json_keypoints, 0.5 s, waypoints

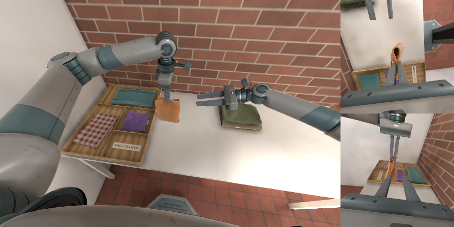R 602 -74 1137, 7 94 -33, 100 -7 0, 41. L 580 87 1142, 0 0 -100, -100 0 0, 7. Base. Head 8 50. Camera 133 9 1576, 63 9 -77, 14 -99 0
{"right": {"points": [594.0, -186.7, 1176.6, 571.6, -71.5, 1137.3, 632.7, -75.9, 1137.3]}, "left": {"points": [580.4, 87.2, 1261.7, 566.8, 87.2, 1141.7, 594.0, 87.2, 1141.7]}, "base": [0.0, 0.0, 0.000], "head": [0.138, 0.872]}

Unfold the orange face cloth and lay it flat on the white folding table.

{"right": {"points": [598.4, -168.6, 1201.4, 556.4, -55.5, 1153.0, 655.9, -62.7, 1152.7]}, "left": {"points": [580.4, 87.3, 1261.8, 567.7, 87.4, 1141.8, 593.2, 87.2, 1141.8]}, "base": [0.1, 0.0, 0.000]}
